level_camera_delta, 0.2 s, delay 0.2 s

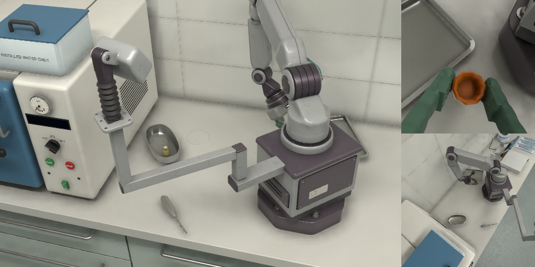R 240 979 1198, 49 76 -43, -72 8 -69, 32. Camera 1038, -3 62 78, 100 5 0

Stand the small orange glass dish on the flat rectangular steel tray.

R541500505495465498491
